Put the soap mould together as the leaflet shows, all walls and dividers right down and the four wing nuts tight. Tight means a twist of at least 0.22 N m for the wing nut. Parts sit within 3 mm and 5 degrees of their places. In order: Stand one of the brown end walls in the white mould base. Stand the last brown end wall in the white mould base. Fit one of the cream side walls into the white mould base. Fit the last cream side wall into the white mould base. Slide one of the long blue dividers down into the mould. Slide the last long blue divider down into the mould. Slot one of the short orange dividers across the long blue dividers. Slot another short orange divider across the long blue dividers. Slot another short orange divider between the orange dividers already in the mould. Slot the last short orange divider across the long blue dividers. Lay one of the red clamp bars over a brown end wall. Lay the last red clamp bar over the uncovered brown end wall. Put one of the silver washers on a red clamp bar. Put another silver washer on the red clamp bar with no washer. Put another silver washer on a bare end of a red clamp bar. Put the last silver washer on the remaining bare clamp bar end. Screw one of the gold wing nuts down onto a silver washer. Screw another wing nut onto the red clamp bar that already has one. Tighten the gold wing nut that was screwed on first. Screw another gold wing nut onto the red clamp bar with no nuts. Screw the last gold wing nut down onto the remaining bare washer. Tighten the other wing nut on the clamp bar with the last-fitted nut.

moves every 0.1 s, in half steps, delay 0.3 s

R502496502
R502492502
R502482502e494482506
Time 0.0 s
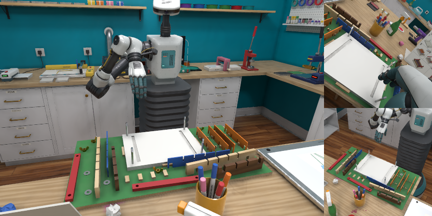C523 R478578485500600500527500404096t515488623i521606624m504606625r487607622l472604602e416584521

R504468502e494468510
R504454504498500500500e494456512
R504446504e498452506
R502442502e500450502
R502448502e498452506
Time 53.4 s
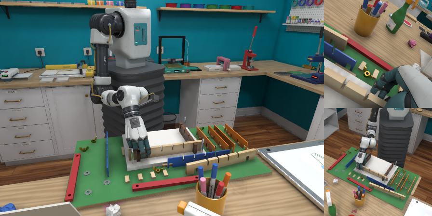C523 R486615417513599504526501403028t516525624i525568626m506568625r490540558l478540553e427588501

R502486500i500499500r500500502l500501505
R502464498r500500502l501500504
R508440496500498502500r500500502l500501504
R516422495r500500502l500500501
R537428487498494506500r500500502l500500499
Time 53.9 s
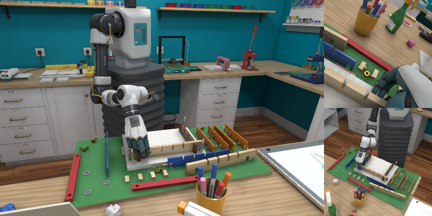C523 R486613418513599504525501403027t515526624i524568625m507568626r490540563l479539559e427588502

R563450477496490508500
R583474469498488512500
R592490464495488514500
R585496465496488512500
R575498471496490510500
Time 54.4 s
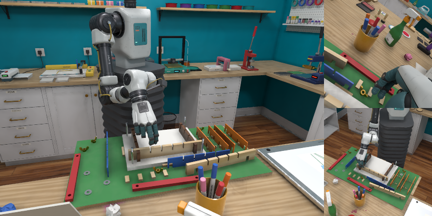C523 R495598413509600503530500405026t515526624i524567625m507568626r490540566l479539560e439586495

R551496482496494506500
R522496495
hold
hold
hold
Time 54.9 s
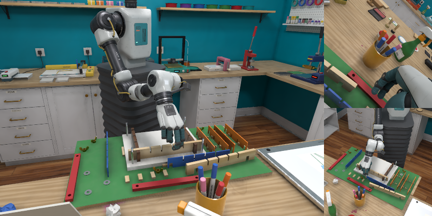C523 R514598405500600500538501408026t515526624i524567625m507568626r490540566l479539560e462578489

hold
B501506498
B503516495
B506527491
B508538488
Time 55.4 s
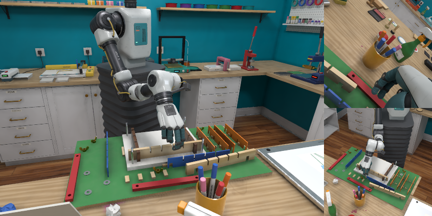C523 R513598405500600500538500407026t515526624i524567625m507568626r490540566l479539560e462578490

B509547485
B511555482
B513559480
B514563479
B514564479
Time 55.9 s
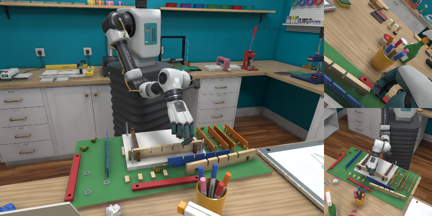C523 R524598414500600500534500406026t515526624i524567625m507568626r490540566l479539560e474578499

R500498500 B513563480
B512559481
B511554482
B510548484
B508539487
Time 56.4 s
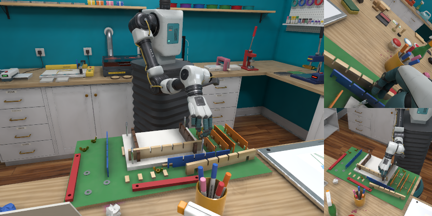C523 R543598428500600500527500404026t515526624i524567625m507568626r490540566l479539560e499578516

B506528491
B504518494
hold
hold
hold
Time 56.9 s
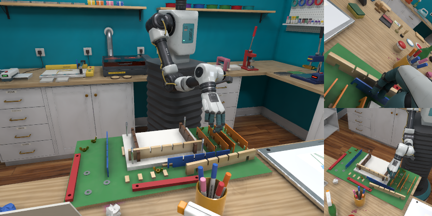C523 R556598436500600500522500402026t515526624i524567625m507568626r490540566l479539560e517578526

hold
hold
hold
hold
hold
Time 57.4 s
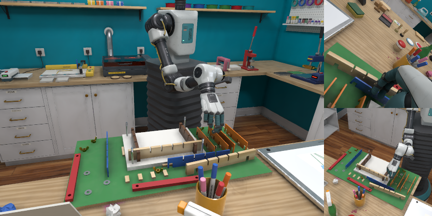C523 R554598435500600500522500402026t515526624i524567625m507568626r490540566l479539560e518578527

hold
R523496487500496500500
R549496472500492500500
R574496455500490500500
R584500447500488500500
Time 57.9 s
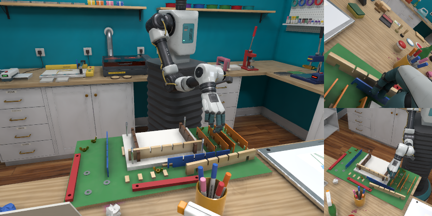C523 R555598435500600500522500402026t515526624i524567625m507568626r490540566l479539560e519578527

R584516445500488500500
R574536453500488500500
R547550472
R520550489498496498500
R504532500
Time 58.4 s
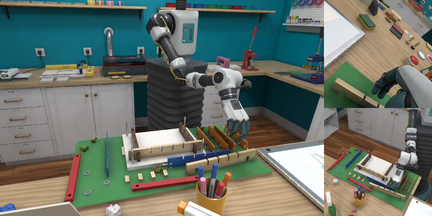C523 R575601422499600501531502405026t515526624i524567625m507568626r490540566l479539560e530566516

hold
R500498504
hold
hold
hold
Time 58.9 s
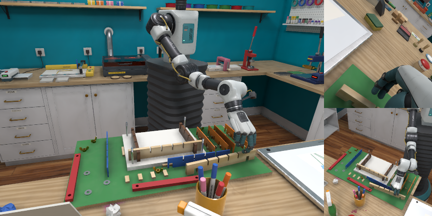C523 R579609419500600501534501406026t515526624i524567625m507568626r490540566l479539560e533561512

R502514502
R502530502
R502538502
R502532500
R500518502
hold
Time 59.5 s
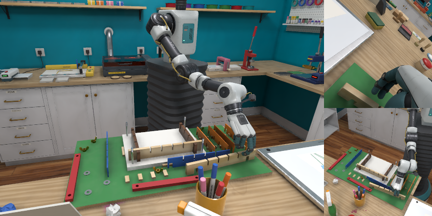C523 R580613419500600501534501406026t515526624i524567625m507568626r490540566l479539560e533561512

hold
hold
Rt500505500i500495500m500494500
hold
Rt500505500i500495500m500494500
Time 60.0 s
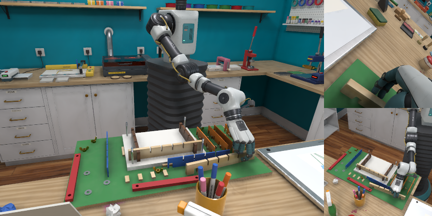C523 R580618419500600501534501406026t515526624i524567625m507568626r490540566l479539560e533560512

Rt500504500i500495500m500494500
Rt500504500i500495500m500494500
Rt500504500i500495500m500494500
Rt500505500i500495500m500498499
Rt500500499i500495500
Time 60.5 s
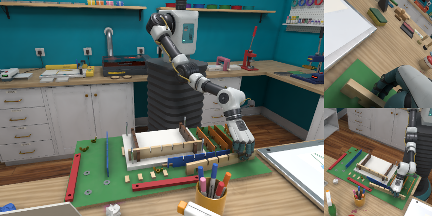C523 R580618419500600501534501406013t515532624i524561625m507560626r490540566l479539560e533560512

Rt500506498i499498499m499495498l500500499
Rt501516495i498494497m499490496r500501498l500500498
Rt503526490i497490495m499487494r500500497l501500497
Rt503527489i498489495m499487494
Rr500500497l501501497
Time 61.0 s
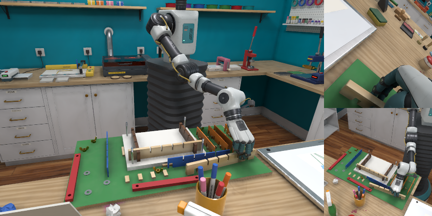C523 R580618419500600501534501406009t515533624i524557626m506556626r490540566l479539560e533560512

R500484502r500500497
R500460502t503525490m499486493l501500497
R502430502r500500497l500500498
R502406504
R492398510498502500500r499500497l500500498
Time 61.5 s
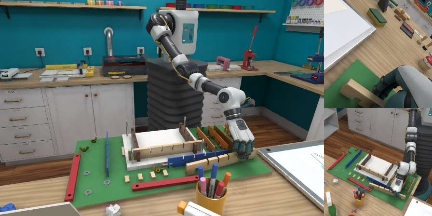C523 R580616419500600501534501406006t515535624i524556625m506557626r491540561l479540556e533560512

R475402521
R454430538
R432464553500502502500r500501499l500501499
R415488565502504502500
R413498569502504500500
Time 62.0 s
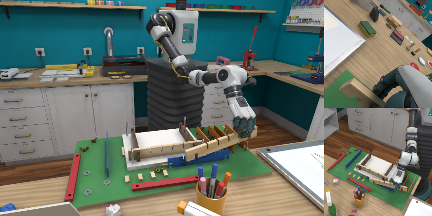C523 R576594421501600500533499406006t515535624i524556625m507556626r490540558l479539553e533562514

R413498567500504500500r500501499l500501499
R415498567500504502500
R415498567500504502500
R413498569500504502500r500502499l500501499
R413498567500504502500
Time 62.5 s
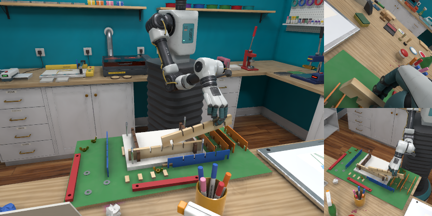C523 R555591438501600499530499405006t515535624i524556625m507556626r490541557l478541552e519577525

R413498565500504502500
R415498565500504500500
R417500565502504500500
R432506555
R452516538500502502500
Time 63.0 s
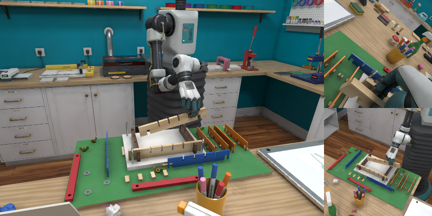C523 R532591455501600498527498404006t515535624i524556625m507557626r490543556l478542550e498586537

R477526521
R494534508
R502530502
R504514500
R502502500
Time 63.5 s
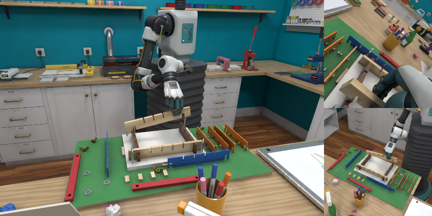C523 R518596465501600498525498403006t515535624i524556625m507556626r490543556l478542550e472585547

hold
hold
hold
hold
hold
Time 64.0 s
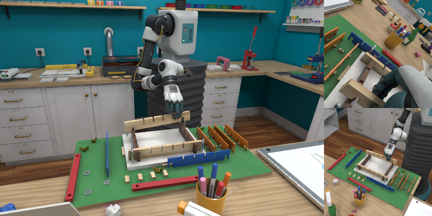C523 R519599465500600498525498403006t515535624i524556625m507556626r490543556l478542550e472586549

R504498500
R506498500
hold
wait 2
R502508500496502508500
R504518498493502514500
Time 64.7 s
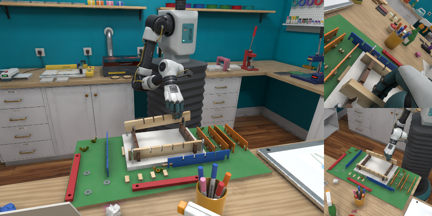C523 R519599465500600498525498403006t515535624i524556625m507556626r490543556l478542550e473586549

R506518500496502510500
R504510500498500504500
R500508500
R500510500
R502516502t504525490m498485492
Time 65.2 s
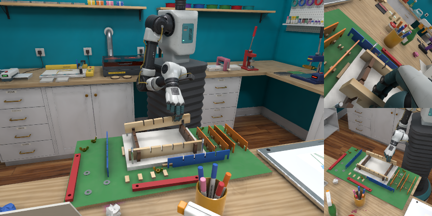C523 R519602464494600496524497403006t515535624i524556625m507556626r490543556l478542550e480588553

R504522502
R504522502
R502514502
R502506502
R502502502
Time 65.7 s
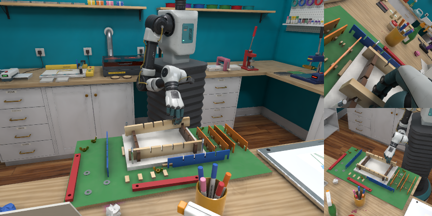C523 R519607464494600495524497403006t516535624i524556625m509556626r490543556l478542550e479588555

R500502504i498490497m496485492
R500504506
hold
R502502506
R502506504
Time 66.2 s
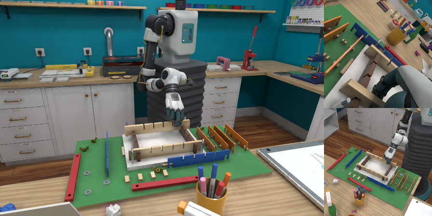C523 R519609465494600495524496403006t516535624i524556625m509556626r490543556l478542550e479588556

R504508500
hold
hold
hold
hold
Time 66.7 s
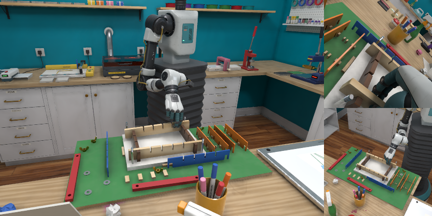C523 R519611465494600495524497403006t515535624i524556625m507556626r490543556l478542550e479588557

R502504500498500502500
R502512500498500504500
R502516502498500506500
R504514502
hold
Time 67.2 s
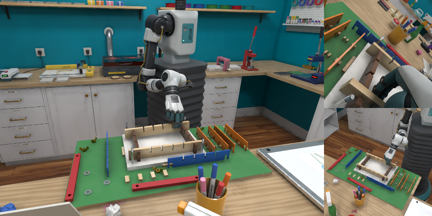C523 R519613465493600495524496403006t515535624i524556625m507556626r490543556l478542550e480588558

R502500500500500502500
hold
hold
Rt502513496i499495498m499492497
Rt500501500i500499500m500499500
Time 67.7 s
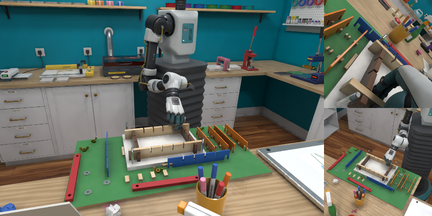C523 R519614465491599494524496403006t515535624i524556625m507556626r490543556l478542550e481588559

Rt500498500i500502500m500502500
Rt500496500i500504500m500504500
Rt500495499i500507499m500508499r500499502l500499501
Rm499507499r500497503l501498505
R502498500t500499500m499503499r500499505l500498504
Ri500501501r500499503l501498506
Rm500499500r499501505
Rt500501500r500499505l501500504
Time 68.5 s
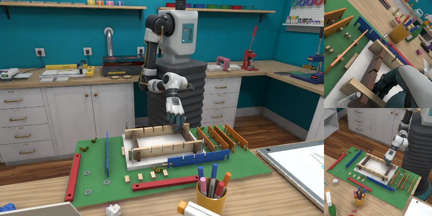C523 R519615465491599494524496403019t515529624i524563625m507564625r490542557l478541552e481588559

R502484502r500499505l500500502
R502458502l500500502
R496434498500504500500
R484416489500512498500
R471426481500522498500
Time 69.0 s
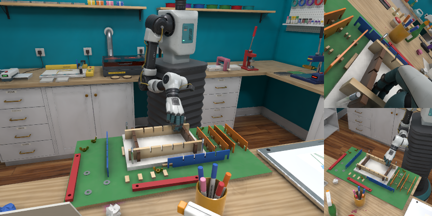C523 R519614465491599494524496403019t515530624i524564626m506564625r490540565l479539559e481588559

R455460474500530498500
R447486468500534498500
R443496468500536498500
R445496468500538498500
R445496468500538498500
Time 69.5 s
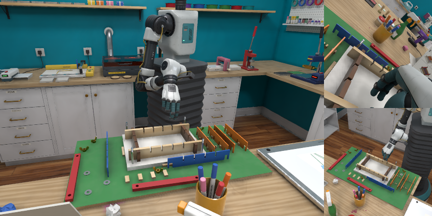C523 R513598461492600495510496401019t515530624i524564626m506564625r490540566l479539560e476586548

R445496468498538498500
R445498468498538498500
R443498468500536498500
R445496468500536498500
R445496468500538498500
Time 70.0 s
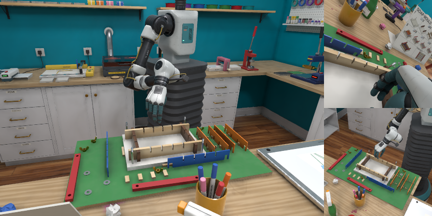C523 R497598452493600498476496403019t515530624i524564626m506564625r490540566l479539560e462580538

R445498468498538498500
R443496468498536498500
R443496468500536498500
R443496468500538498500
R445498468500538498500
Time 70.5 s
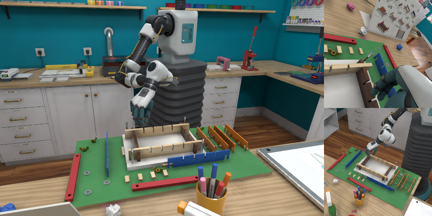C523 R482598444495600499444497417019t515530624i524564626m506564625r490540566l479539560e453571529

R445496468500538500500
R445496468498536498500
R443496468498536498500
R443496470500538498500
R445508470500536498500
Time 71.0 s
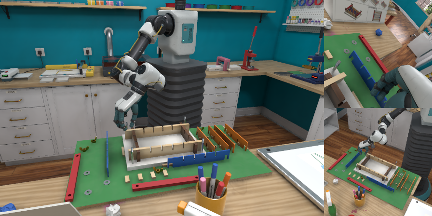C523 R466598435498600501420499440019t515530624i524564626m506564625r490540566l479539560e451565520

R449530472498534498500
R463548478498526500500
R482554489
R496542500500504502500
R502520504
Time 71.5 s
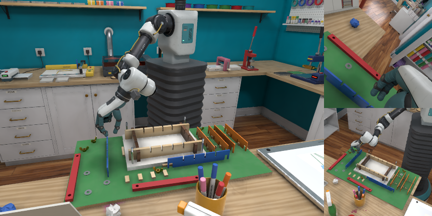C523 R451601426501600501405501470019t515530624i524564626m506564625r490540566l479539560e455562512

hold
hold
hold
hold
hold
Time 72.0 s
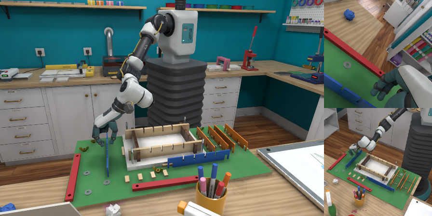C523 R449610425500600501403500476019t515530624i524564626m506564625r490540566l479539560e461564511

R500496502
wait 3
R500512504498500498500
R500528504
R502536504
R502534502
R502518502
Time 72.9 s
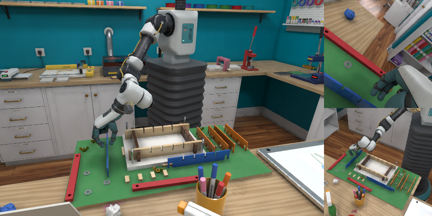C523 R449612425501600500403501476019t515530624i524564626m506564625r490540566l479539560e460565512

hold
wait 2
Rt500504500i499493499m500495500
hold
Rt500504500m500495500
Rt500504500i500495500m500495500
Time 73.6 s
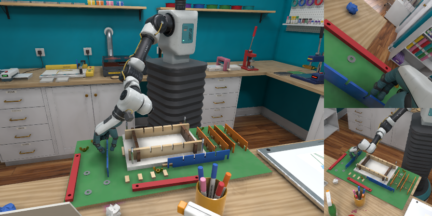C523 R449618425501600500403501476019t515530624i524564626m506564625r490540566l479539560e463567513

Rt500504500m500495500
Rt500504500i500496500m500495500
Rt500504500i500495500m500495500
Rt500501500i500498500m500499500
Rt500507497i499497498m500498498r500500499l500500499
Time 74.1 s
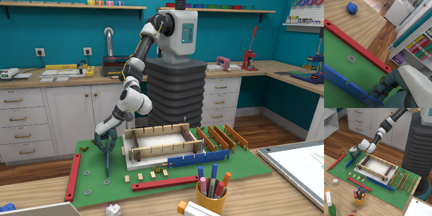C523 R449618425501600500403501476005t515536624i524555625m506556625r490540566l479539560e463567513

Rt501514495i498495497m499495497r500500497l501500497
Rt502518493i498493497m499493496
Rt502515494r500500497
Rt502515494i499492497m499492496r500500497l501501497
hold
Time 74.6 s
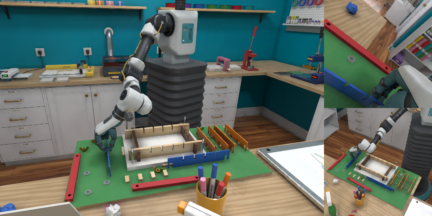C523 R449618425501600500403501476000t515538624i523553625m507554625r490540565l479539559e463567513

Rr500500497
Rr500500497l500500498
hold
R502482502r500501497l500500498
R502454502
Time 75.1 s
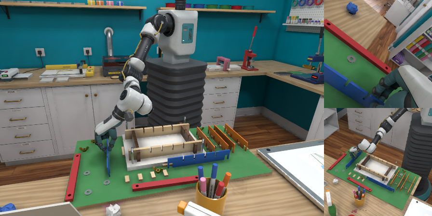C523 R449618425501600500403501476000t515539624i524553625m505553625r490540561l479540555e463567513

R500424502
R500398502r499501499l500501499
R508396504500494500500
R522408507500484500500
R534438509500472502500i497492497r500501499l500501499
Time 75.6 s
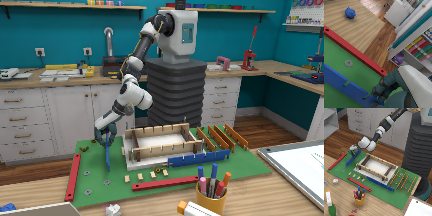C523 R449610425501600500403501476000t515539624i524553625m505553625r491541557l479540552e459564512

R544470510498466502500
R550490512498462500500
R550496512500460500500
R550496510500460500500
R550498510498462500500
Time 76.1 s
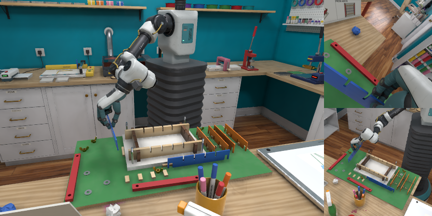C523 R455592426500600499409500459000t515539624i523553625m505553625r490542556l478542551e450559513

R550498510498462500500
R550498510498460500500
R552496510498460500500
R550496510498462500500
R550496512498462500500t501514495i499491496r500501500
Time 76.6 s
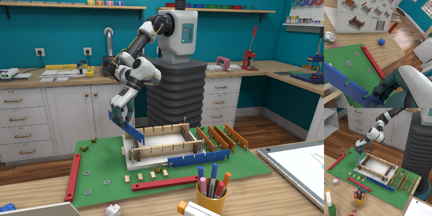C523 R469592429500600498431498427000t515539624i523553625m505553625r490542556l478542551e446560518

R550496512498462500500
R550498510498462502500
R550498510498462502500
R550496510498460500500
R548498510498460500500
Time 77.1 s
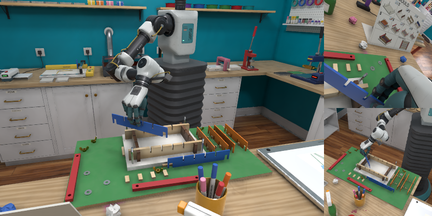C523 R480591431501600496458497409000t515539624i523552625m505553625r490543556l478542551e444560521

R548498510498462500500
R550498510498462500500
R552496510498462500500
R550500510498462500500
R542510508498468500500
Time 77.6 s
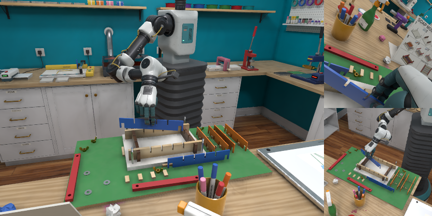C523 R493592434501600495492495400000t515539624i524552625m505553625r490543556l478542551e445562523

R530526505498478500500
R518540505500488500500
R508542502
R502532502
hold
